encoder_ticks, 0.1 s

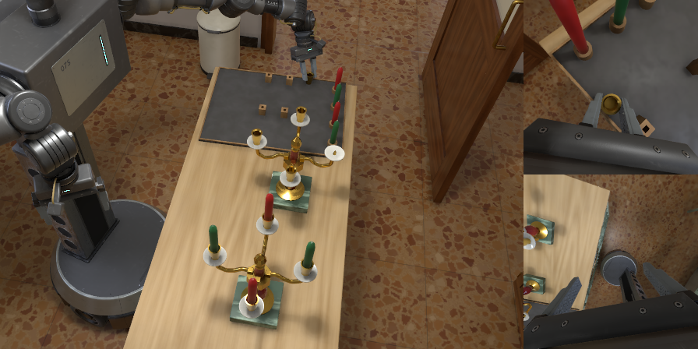R joints 153 53 -125 133 -80 37 -152, 360 -359 1240, 0 0 -100, -72 -70 0, 110. L joints 68 53 -113 22 -37 50 47, 538 685 864, 33 -26 -91, -62 -79 0, 30. Torso joints 826. Base. Camera 951 -783 2200, -23 57 -79, 91 41 4
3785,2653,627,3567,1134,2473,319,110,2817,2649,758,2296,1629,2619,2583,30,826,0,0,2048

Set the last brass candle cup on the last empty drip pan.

3785,2653,627,3567,1134,2472,319,110,2822,2653,760,2304,1622,2613,2578,19,826,0,0,2048
